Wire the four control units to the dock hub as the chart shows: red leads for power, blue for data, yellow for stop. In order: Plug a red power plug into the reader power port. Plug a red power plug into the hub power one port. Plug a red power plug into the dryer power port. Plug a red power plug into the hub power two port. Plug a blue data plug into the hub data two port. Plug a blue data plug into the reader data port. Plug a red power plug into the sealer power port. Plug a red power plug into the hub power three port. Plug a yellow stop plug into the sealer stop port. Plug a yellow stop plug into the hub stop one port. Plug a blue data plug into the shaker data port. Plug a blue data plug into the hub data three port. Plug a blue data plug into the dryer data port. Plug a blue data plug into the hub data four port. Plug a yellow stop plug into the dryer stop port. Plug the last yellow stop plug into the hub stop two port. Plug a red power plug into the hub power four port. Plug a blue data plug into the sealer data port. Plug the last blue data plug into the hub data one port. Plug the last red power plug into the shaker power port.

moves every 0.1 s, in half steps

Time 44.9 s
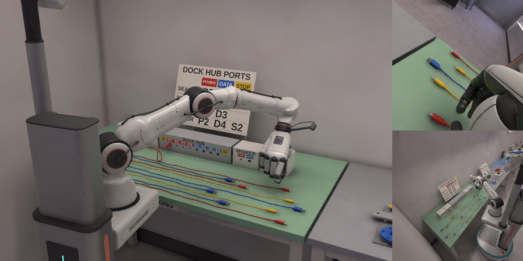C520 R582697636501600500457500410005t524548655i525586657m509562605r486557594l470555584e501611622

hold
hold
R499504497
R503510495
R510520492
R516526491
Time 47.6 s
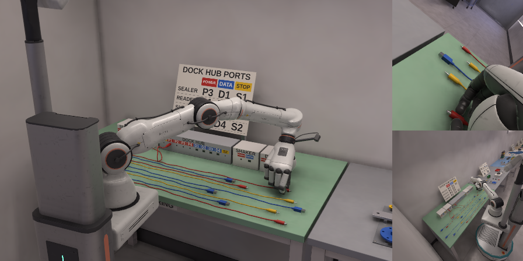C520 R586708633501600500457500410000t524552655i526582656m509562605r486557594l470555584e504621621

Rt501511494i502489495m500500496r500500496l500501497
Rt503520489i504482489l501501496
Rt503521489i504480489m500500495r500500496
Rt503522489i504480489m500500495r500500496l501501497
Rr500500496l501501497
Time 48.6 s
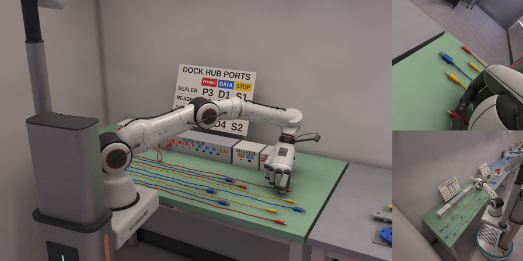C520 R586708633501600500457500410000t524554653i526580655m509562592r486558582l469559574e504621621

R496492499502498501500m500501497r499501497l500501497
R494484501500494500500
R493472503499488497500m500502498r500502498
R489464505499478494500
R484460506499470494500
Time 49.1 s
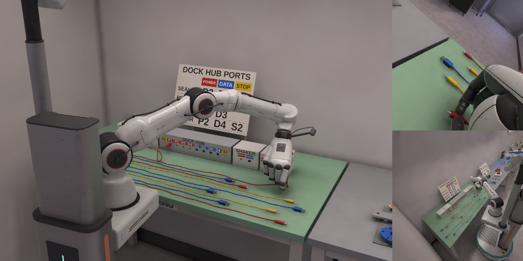C520 R585704634502600500467501406000t524554653i526580655m509564589r486560579l469560572e501612622

R480460508497466493500
R480460508497464493500
R480460508497462493500
R480462508500462493500
R478468512500464493500
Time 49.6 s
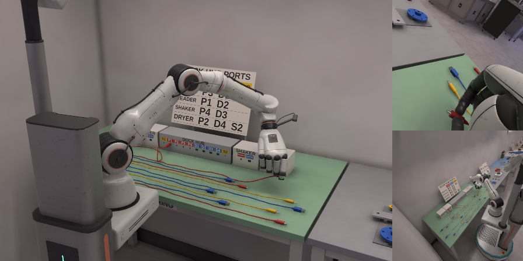C520 R581694637509600501501501400000t524554653i526580655m509564589r486560579l469559572e488590620

R472474513500464493500
R466482518500462493500
R462488518500462493500
R461494519502464494500
R461498519504462493500
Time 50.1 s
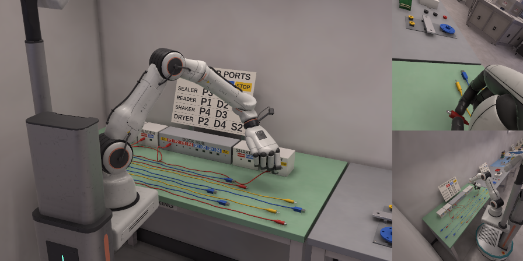C520 R573690642514599505536500407000t524554653i526580655m509564589r486560579l469559572e474575616

R463502519504462493500
R464504517504464493500
R468508515504464493500
R472510513504462493500
R473510511505462496500
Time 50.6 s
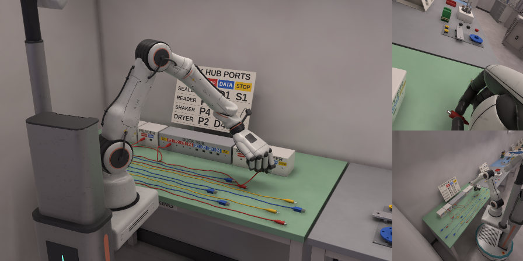C520 R564692647517598514567500426000t524554653i526580655m509564589r486560579l469559572e463567611

R473510511505462496500
R476510510506466494500
R479510510507470497500
R484506506506478499500
R491502503504486498500
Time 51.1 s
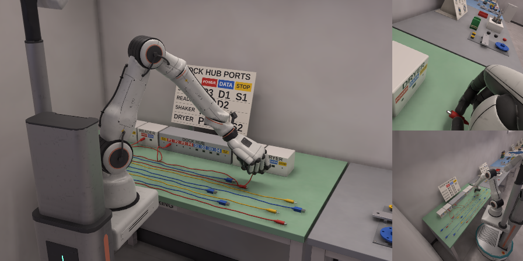C520 R558695651514596524587500450000t524554653i526580655m509564589r486560579l469559572e458563606

R494500501
hold
R500498500500500500500
Rt504520490i505479487r500501500
hold
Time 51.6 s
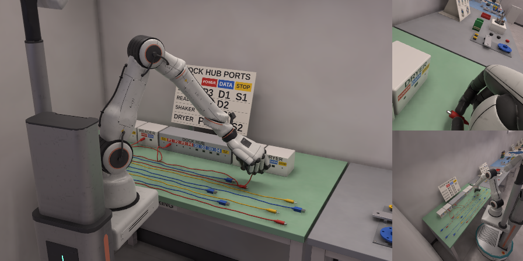C520 R558695651514596524587500451000t524554653i526580655m509564589r486561579l469559572e458563605

hold
hold
R504500508496500502500
R509504518492502504500
R518508534484502509500
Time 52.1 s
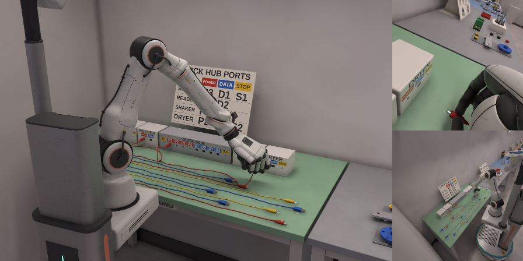C520 R559696653512597522587500450000t524554653i526580655m509564589r486561579l469560572e459564607

R526510547477504513500
R529512553477504513500
R524512550481502511500
R519506537488500507500
R514502529493500503500
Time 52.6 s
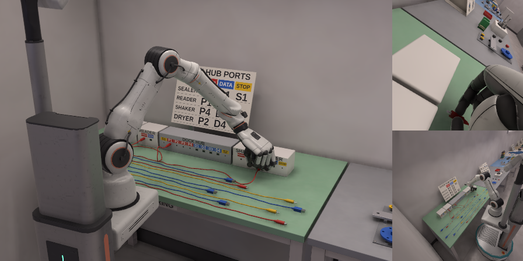C520 R565699665502600504586500448000t524554653i526580655m509564589r486561579l469560572e470574620

R511500519
R509498516
R508496513
R507498512
R505498513
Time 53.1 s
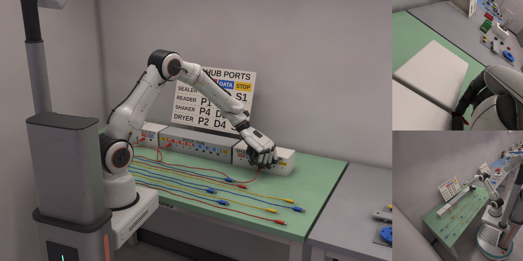C520 R568699670502600502586500448000t524554653i526580655m509564589r486561579l469560572e472578623

R504498512502502501500
R504498512502504501500
R505496513501506498500
R506496516501506498500
R507496519501504498500
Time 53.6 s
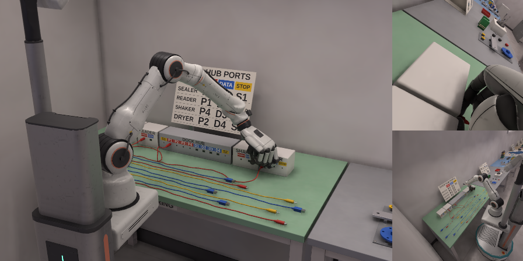C520 R569700671502600503583500444000t523555653i526580656m509564589r486561579l469560572e473580625

R505496518500502500500
R505496518t505521488
R502498511498500499500
hold
hold
R500496507
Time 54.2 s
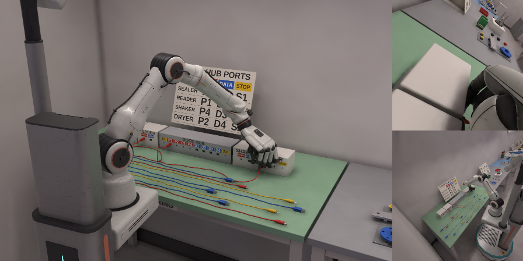C520 R570700673502600503582500442000t522555653i526580656m509564589r486561579l469560572e474581626

R499496502
R497498498
R495498497
hold
hold
Rt502511495i502489494
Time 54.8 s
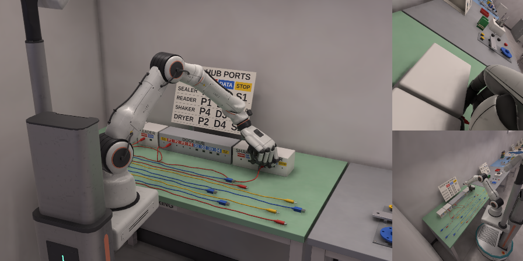C520 R569700672502600503582500443000t523555653i526580656m509564589r486561579l469560572e473580626

Rt499500500i500499500
R497498498t500499500i500501500
Rt500498500i500501500
Rt500498499i500501499
Rt500498499i500502499
Rt500497500i500502500
Rt500498500
R497498498m500499502r500499502l500499502
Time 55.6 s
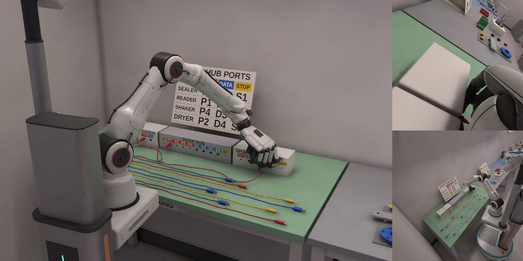C520 R569700672502600502582500443003t523550653i526585656m509564589r486561579l469560572e473580626

R496498495t501499501m500499508
R492496490t501498501i499501500m500499508r500497508l501497507
R488494482t501499501m500500508l500499505
R482488476m500499507r500499504l500499503
R477480470t500499501m500498506r500500503l501498504
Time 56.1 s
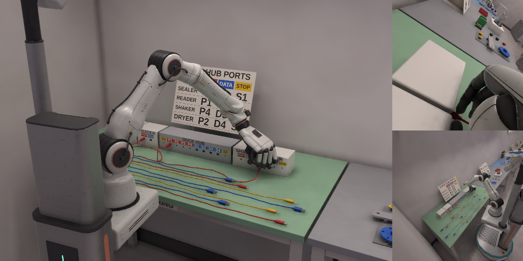C520 R567699669502600503582500443005t524548654i525586656m509563600r486558587l469557578e471578624

R471468464m499499505r500500503l502498504
R465456462l501499504
R453452473499498502500r500500503
R439458490499494502500r500500503l500500502
R427470511499488502500
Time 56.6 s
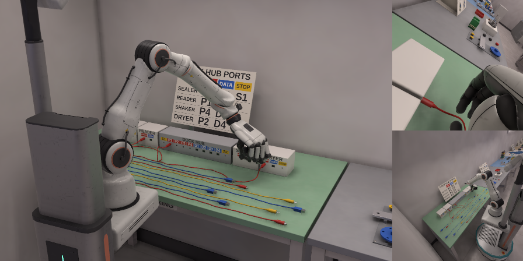C520 R556688662503600503584500445005t524547655i525586656m509561605r486558592l470555584e461567615

R415482530499480502500
R407492541499474502500
R402496545499472502500
R401498547499470502500
R401500547501468503500
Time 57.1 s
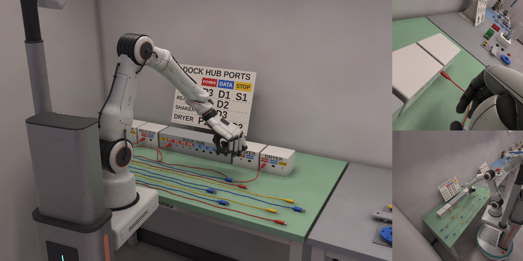C520 R531686672503600502594498466005t524547655i525586656m509561605r486558593l470555584e447561610

R401500547499468504500
R399500546499468504500
R402500545501468503500i501499500
R402500545501468503500
R401498547501468503500
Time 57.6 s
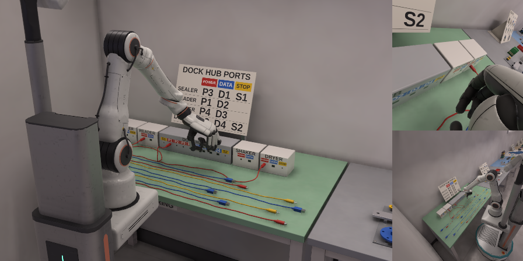C520 R504686685502600502600499495005t524547655i526586656m508561605r486558593l470555584e437558606

R403498548501470503500i499500500
R400500548501468503500
R403500548501468503500
R402500545499468504500
R401500547499468504500
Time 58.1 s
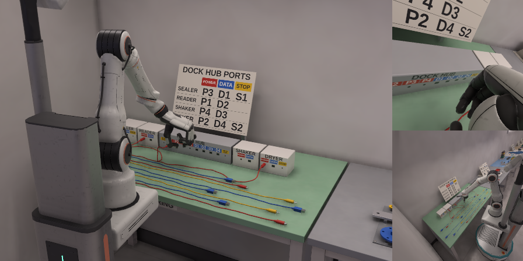C520 R478686697501600501597498523005t524547655i525586656m509561605r486558593l470555584e431557605

R400498548501468503500
R400498548501468503500
R402500545501468503500
R401500547501468503500
R403498548499468504500
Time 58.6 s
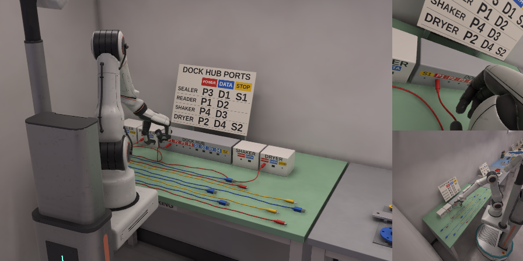C520 R454686709501600501588498548005t524547655i525586656m509561605r486558593l470555584e426558608

R403498548499468504500i501500500
R403502548501468503500
R404504546501468503500
R408510544501468503500i499500500
R418520539502468504500
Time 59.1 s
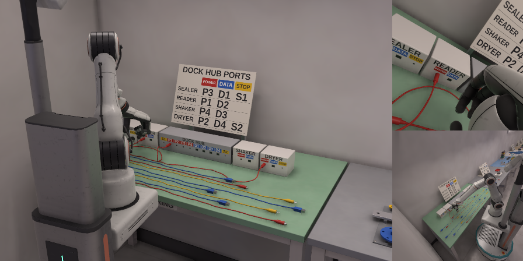C520 R425687723501600500568500573005t524547655i526586657m508561605r486558593l470555584e421560614

R430532532502470504500
R442538529501474503500
R455536520502478501500
R472524513503484502500
R484512506
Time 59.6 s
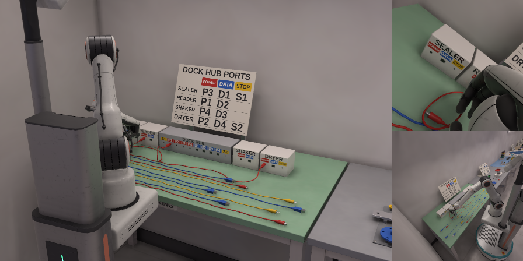C520 R411696729501600500550500586005t524547655i525586657m508561605r486558593l470555584e417564622

R494504501502496501500
hold
hold
hold
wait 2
R504498498
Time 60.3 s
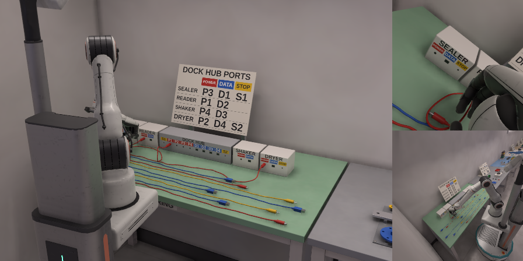C520 R410697730500600500549499587005t524547655i525586657m508561605r486558593l470555584e417564623

hold
hold
R501498498
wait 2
R497504501499500502500
R493510503496500502500
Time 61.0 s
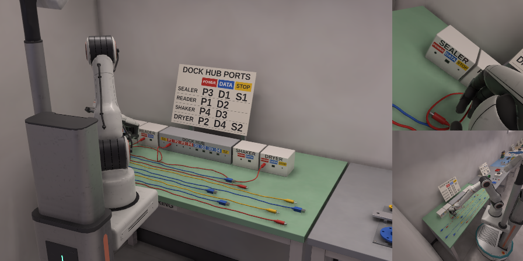C520 R410698730500600500549501587005t524547655i525586657m508561605r486558593l470555584e417565623

R490518508495500504500
R486524510495500504500
R487528508493500503500
R488528507495498504500
R493524503
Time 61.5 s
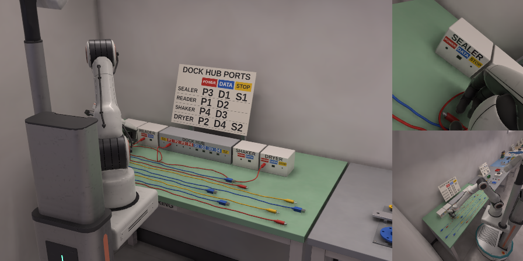C520 R406704733497600494548506587005t524547655i525586657m508561605r486558593l470555584e415569630

R498518499
R501510498500500500500
R501506498
Rt501500500
hold
Ri500499500
hold
Rt501503500i500497500
R502502497t500505500i500495500
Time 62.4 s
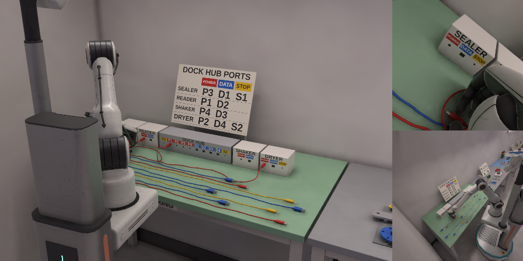C520 R406707733497600494548507587005t524547654i525586656m508561605r486558593l470555584e415570632

hold
Ri500495500
Rt501498500i501495500
Ri501495500
Rt501503499i501496498
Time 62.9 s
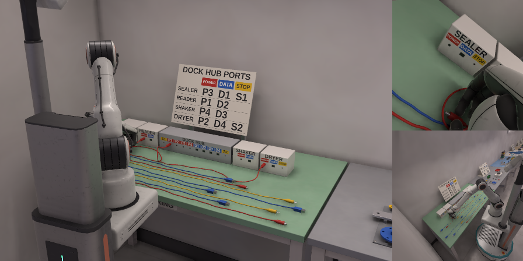C520 R406707733497600494548507587000t524549654i526579657m509561605r486558593l470555584e415570632

Rt500505499m500501498r500500498l500501498
hold
Rm500500497r500500497l501501498
hold
Rl500500499
Rl500500499
hold
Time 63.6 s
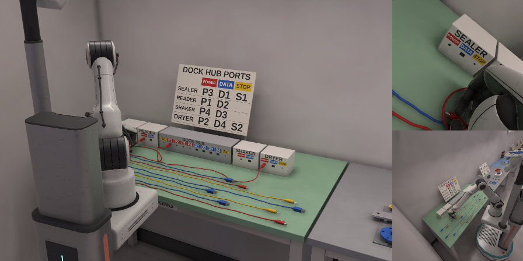C520 R406708733497600494548507587000t524550654i527579656m509562601r486558590l470556581e415570632

R501498498
R501490498
R501476498
R501462498
R501452498
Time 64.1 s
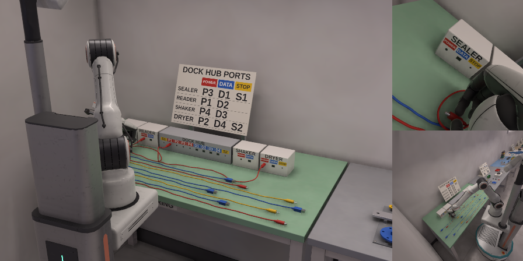C520 R406702733497600494548507587000t524551654i527579656m509562601r486558590l470556581e415568630

R501448498
R501458498
R501470498
hold
R501494498
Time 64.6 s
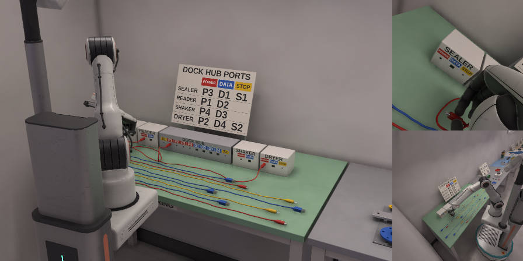C520 R406694733497600494548507587000t524551654i527579656m509562601r486558590l470556581e417565625

hold
hold
R503490495502504501500
R506480494502510501500
R510464492503518502500
R514452490503526502500
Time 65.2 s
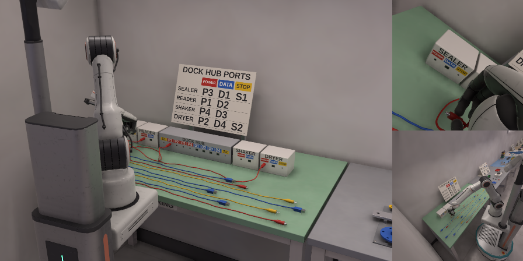C520 R407690732495600496554506584000t524551654i527579656m509562601r486558590l470556581e417564622

R521444487503532502500
R527440485505536503500
R538446480505536503500t501505498i500496498m500500499
R551456474503536502500r499500499l500500499
R563466468504538501500t501506498i501495498m500500498
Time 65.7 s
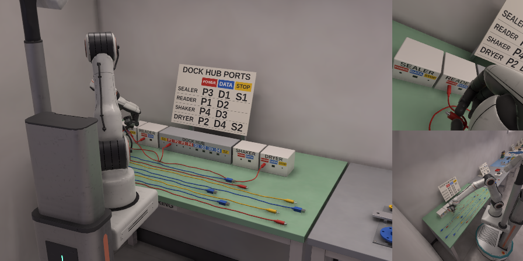C520 R415676728491600503578505562000t524551654i526579656m509562601r486558590l470556581e420560614

R569474465504538501500t501506498i501494498r500501498
R574488461504538501500t501507498i501494497l501500499
R574500461503536499500t501508497i501493496m500500499
R572514461504538498500
R572524461506538499500t501509496i501491495m500500499r500500499l500501499
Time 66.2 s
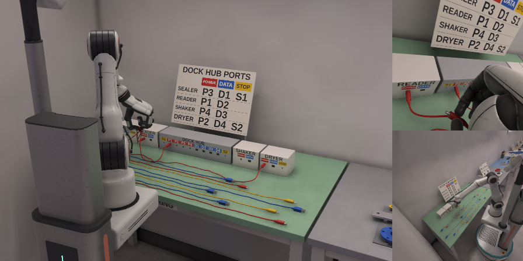C520 R432674720492599510593504535000t524552654i526579657m509562599r486558588l470556580e423558608

R572534461504538498500
R568534464505538496500t501510496i502490495m500500499
R559536470505536496500
R551540471505536496500t501511495i502489494m500500498r499500499l500500499
R544544474505538496500
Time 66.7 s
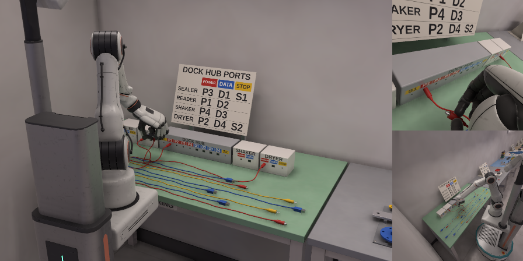C520 R451684711498598518600502498000t524552654i526579657m509562597r486558587l469557579e425559612

R538544480505536496500t502512494i503488493r500501498
R534542482505532496500
R528536483503528495500t502514494i502486493m500501499l501500499
R519524486502522497500
R513516492501514498500t502515493i502485491m500500499r499500499l501500499
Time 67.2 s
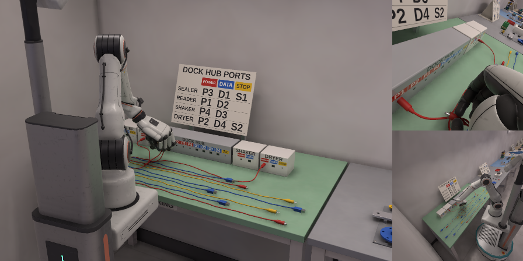C520 R459694707506597522596500471000t524552654i526579657m509562596r486559585l469557577e425563622

hold
R502500497500502500500t503517492i504484490m500500499l500501499
hold
Ri501483489m500501499r500501499l501500499
Rt503518491i492487492m500500499l501500499
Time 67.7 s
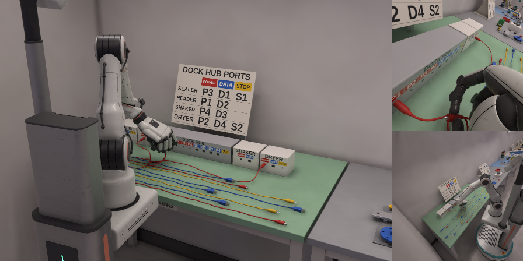C520 R460696706507597522594500467000t522553655i534577656m509563594r485559584l469558576e425564623

Ri496484490m500500499r500501499
Rt505519490i504481488m500500499r500500499
hold
Rt505520489i504479487m500500499r500501499l500500499
hold
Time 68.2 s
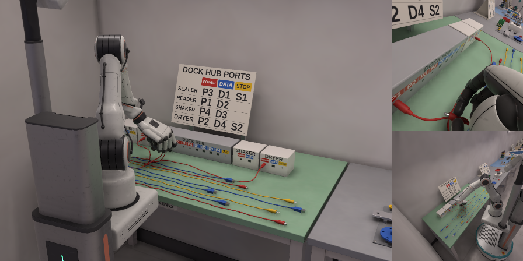C520 R460696706507597522594500467000t522553655i527578658m509563593r486560583l469558575e426564623

Rt505521488i503478486m500500499r500501498
hold
Rt506523488m500501499l501501499
R505500503500502500500t505523487i504477485m500501498
R509500511500506500500
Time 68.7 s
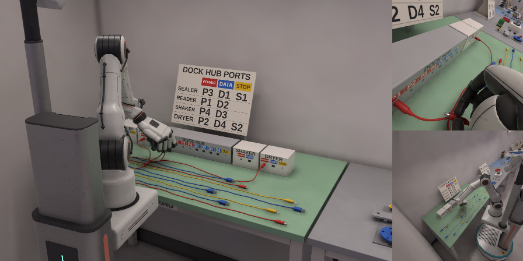C520 R461696707507597522594500466000t522553655i527578658m509564591r486561581l469559574e426564624

R513500521500508500500t505524486i504476484r499500499l500500499
R515498524500510500500
R514498522500508500500t506525486i505475483m500500499r500501499
R510498517500506500500
hold
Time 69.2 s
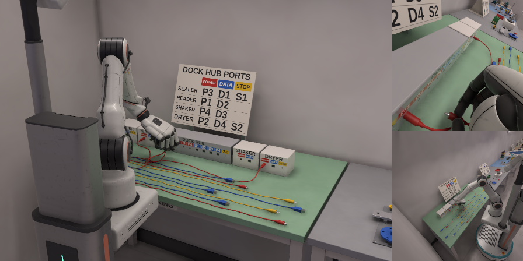C520 R464696713509598520591500459000t522553655i526578658m509564589r486561580l469559573e427567630

hold
hold
hold
R505500503502504504500
R508504510502508508500
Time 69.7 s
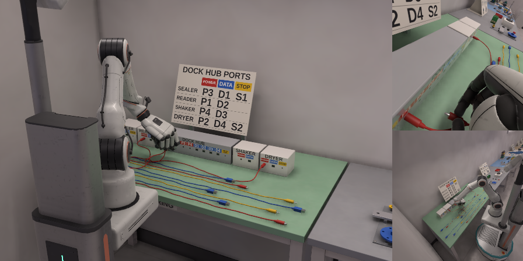C520 R464696713509597521591500459000t522553655i526578658m509564589r486561580l469559573e427568630

R513508516500514517500
R516510523502518523500
R519510525502516523500
R518508524500512517500
R514502522501506510500
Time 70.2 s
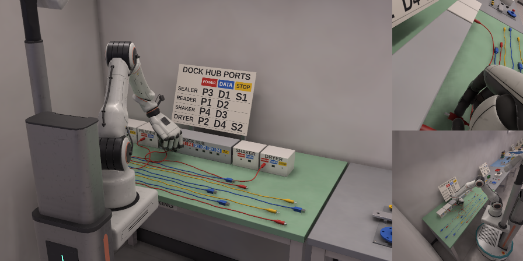C520 R467699720495598521583516446000t522553655i526578658m509564589r486561580l469559573e432572636

R514498519
R510498517
R510498514
R509498511
R509498511503502499500
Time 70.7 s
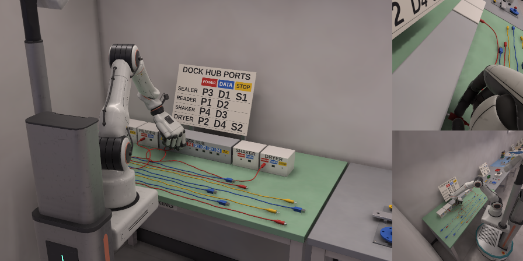C520 R470699724493598521582517445000t522553655i526578658m509564589r486561580l469559573e434574639

R508498513501504498500
R508498513500504500500
R509498516502506501500
R509498516503506499500
R508496517501504498500
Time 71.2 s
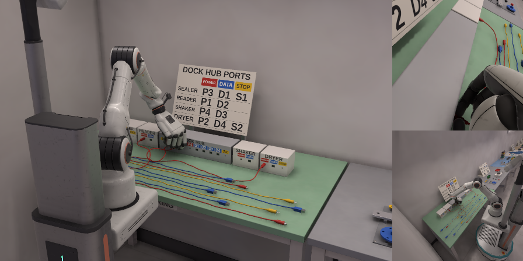C520 R471699727494597522579518441000t520554654i526579658m509564589r486561580l469559573e435577642

R506496516500502500500
hold
hold
R504498505
R502498501
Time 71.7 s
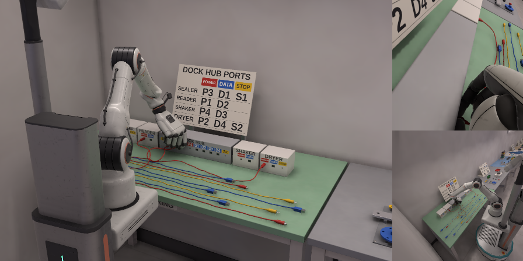C520 R472699728495598521578517440000t520554654i526579658m509564589r486561580l469559573e435578642

R499498497
R497498493
hold
hold
hold
Rt503513494i503487493
